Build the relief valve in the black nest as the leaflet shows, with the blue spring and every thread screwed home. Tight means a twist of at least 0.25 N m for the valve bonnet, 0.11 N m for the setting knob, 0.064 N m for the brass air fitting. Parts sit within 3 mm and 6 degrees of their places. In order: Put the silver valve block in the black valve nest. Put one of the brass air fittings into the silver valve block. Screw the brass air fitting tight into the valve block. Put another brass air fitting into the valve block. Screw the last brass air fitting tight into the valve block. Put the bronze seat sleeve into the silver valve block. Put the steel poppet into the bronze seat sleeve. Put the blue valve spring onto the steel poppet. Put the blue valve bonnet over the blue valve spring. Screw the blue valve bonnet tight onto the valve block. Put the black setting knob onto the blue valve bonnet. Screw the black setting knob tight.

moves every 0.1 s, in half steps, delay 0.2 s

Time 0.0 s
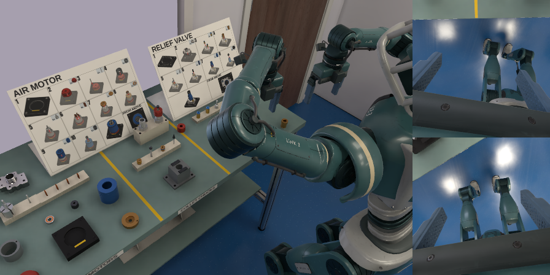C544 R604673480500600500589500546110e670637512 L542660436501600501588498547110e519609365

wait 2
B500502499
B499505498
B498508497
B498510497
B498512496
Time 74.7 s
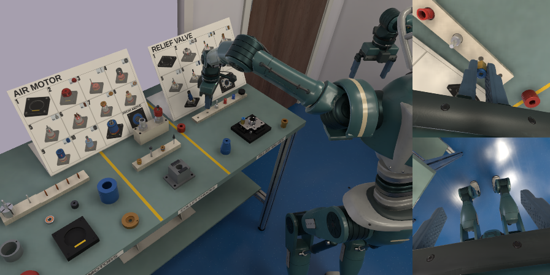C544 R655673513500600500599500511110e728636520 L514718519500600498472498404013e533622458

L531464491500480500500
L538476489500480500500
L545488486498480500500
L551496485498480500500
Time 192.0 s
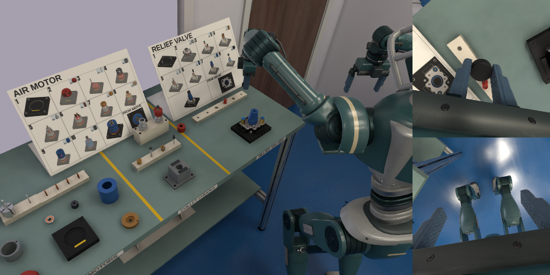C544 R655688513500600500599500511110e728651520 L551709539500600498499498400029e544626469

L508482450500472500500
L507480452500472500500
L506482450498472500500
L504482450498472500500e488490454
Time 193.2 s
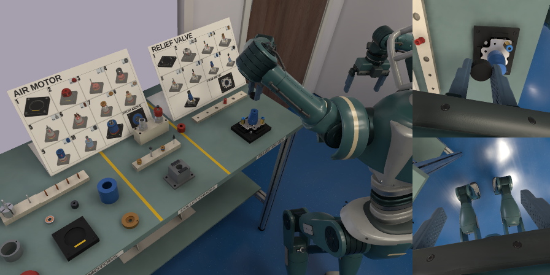C544 R655688513500600500599500511110e728651520 L555699507501600499557498418029e538617438

L506506468498486500500
L503510486
L500508498500498500500
hold
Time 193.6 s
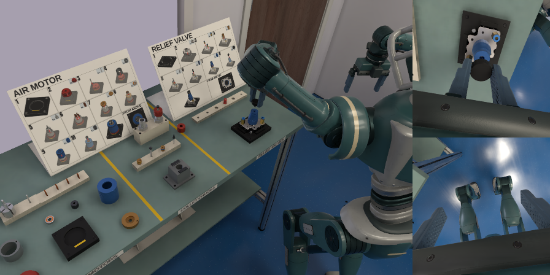C544 R655688513500600500599500511110e728651520 L556700500501600498566498425029e538617432

hold
L500500500
hold
L500504500500492500500
L500508500500480500500
L500512500500474500500
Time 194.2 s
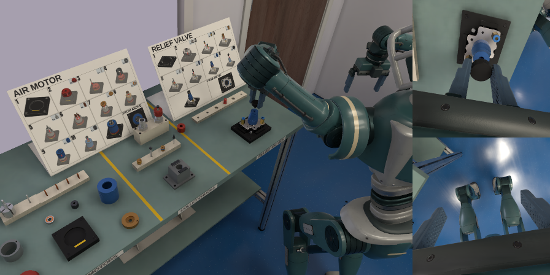C544 R655688513500600500599500511110e728651520 L556700500502600498566498425029e538617432

L502512500500474500500
L500512498500480500500
L500510500500488500500
L500508500
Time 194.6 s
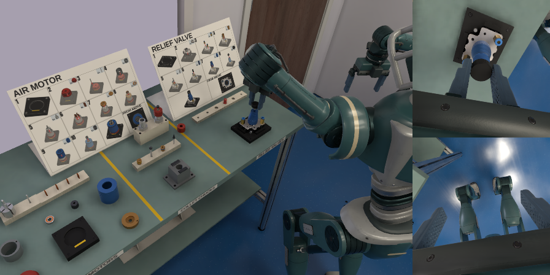C544 R655688513500600500599500511110e728651520 L556703500502600499579498439029e539615434

L500504500
L500504500
L500504500
hold
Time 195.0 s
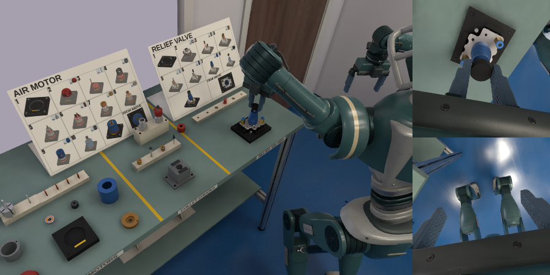C544 R655688513500600500599500511110e728651520 L556704499502600499581498441029e539615434

hold
L500500500
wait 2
L500502500
hold
L500504500
hold
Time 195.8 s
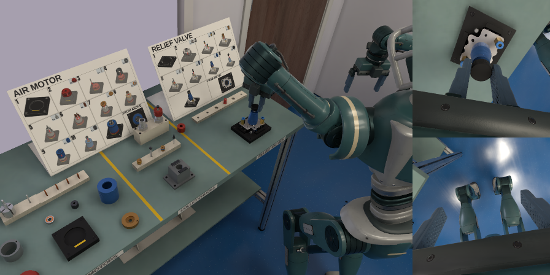C544 R655688513500600500599500511110e728651520 L556705499502600499581498441029e539615434

L500506500
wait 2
L500504500500520500505
L500504500500546500500
L500504500500574500500
L500504500500592500500
L500504500500602500500
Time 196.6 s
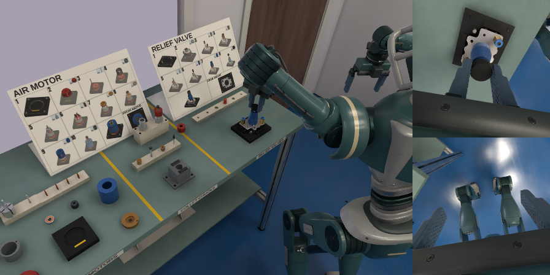C544 R655688513500600500599500511110e728651520 L556705499502600498566498425029e537618434

L500504500500606500500
L500504500500606500500
L500504500500604500500
L500504500500606498500e479542493
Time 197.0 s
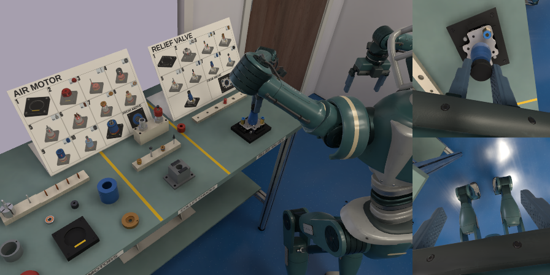C544 R655688513500600500599500511110e728651520 L556705499500600498507498400029e533624432

L498504500500604498500
L498504500500604500500
L500504500500606500500
L500504502500606498500
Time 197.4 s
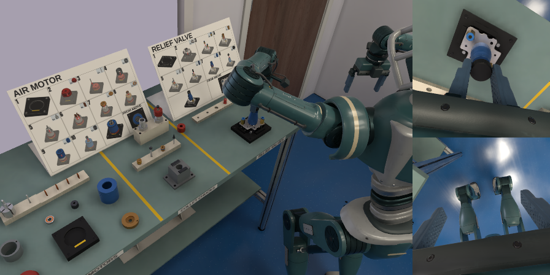C544 R655688513500600500599500511110e728651520 L556705499499600498436498423029e530631431

L498504500500604498500
L498504500500606500500
L498504500500606500500
L500504502499604498500
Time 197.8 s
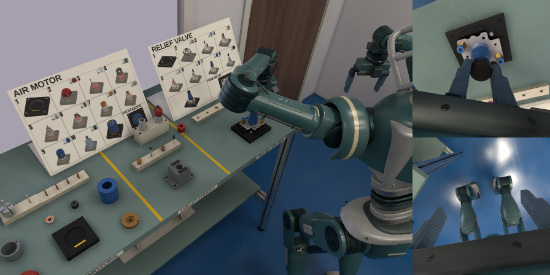C544 R655688513500600500599500511110e728651520 L556705499498600500400498499029e527638431

L500504502498606500500
L500504502500606500500
L500504500500606498500
L500504500499604498500
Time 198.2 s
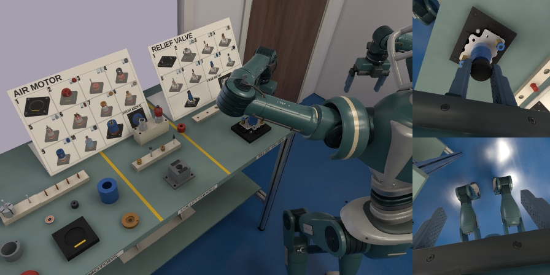C544 R655688513500600500599500511110e728651520 L556705499498600500427498569029e526641431

L500504502498604500500
L500504502499606498500
L500504500499606498500
L500504500500604500500
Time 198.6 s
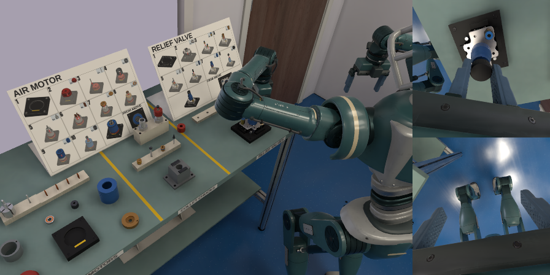C544 R655688513500600500599500511110e728651520 L556705499499600501495499600029e525643431

L500504500500606500500e498516501
L500504500498606500500
L502504500498604500500
L502504500500604500500
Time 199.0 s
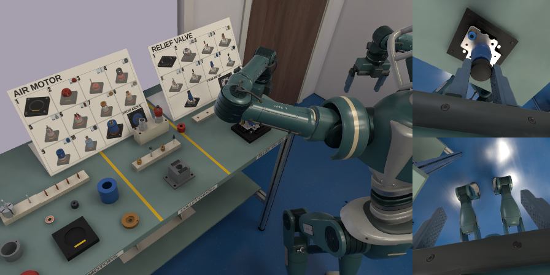C544 R655688513500600500599500511110e728652520 L555705499501600501566499575029e525646431

L502504500500602500500
L500504500498586500500
L500504500498562500500
L500504500500534500500
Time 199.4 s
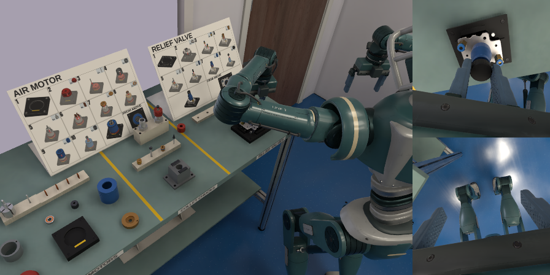C544 R655688513500600500599500511110e728652520 L555705499501600500599499511029e525647431

hold
hold
L500504500500500500514
L500504500500500500508
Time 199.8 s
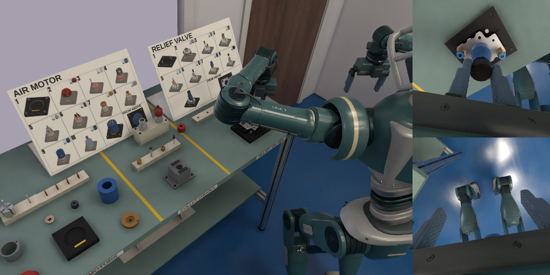C544 R655688513500600500599500511110e728652520 L555705499501600500600499490029e525647431

hold
hold
L500498500500498500500
L500498500500478500500
